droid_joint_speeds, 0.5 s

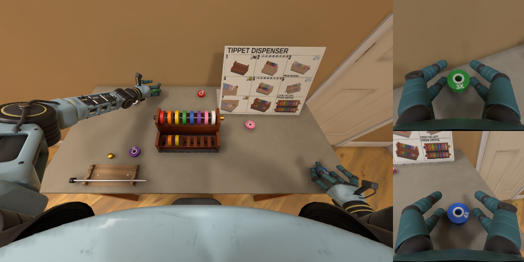R joints 73 133 -138 124 -102 -34 -103, 261 -503 34, 91 -17 -38, -18 -98 0, 58, tips 19 -37 131, 19 37 131, -19 37 131, -19 -37 131. L joints 78 39 -115 60 75 11 111, 729 237 45, 84 -39 -38, -42 -91 0, 40, tips 19 28 131, 19 -28 131, -19 -29 132, -19 29 132. Torso joints 708. Base. Head 0 58. Camera 121 -1 543, 53 0 -85, 0 -100 0

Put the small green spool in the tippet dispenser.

[0.00, 0.00, 0.00, 0.00, 0.00, 0.00, 0.00, 0.48, 0.000, 0.000, 0.000, 0.000, 0.000, 0.000, 0.000, 0.000, 0.000, 0.000, 0.000, 0.000, 0.01, 0.02, 0.03, 0.03, 0.00, -0.03, -0.02, 0.64, 0.000, 0.000, 0.000, 0.000, 0.000, 0.000, 0.000, 0.005, -0.001, 0.000, -0.002, -0.002, 0.000, 0.000, 0.000, 0.000, 0.00, 0.00]
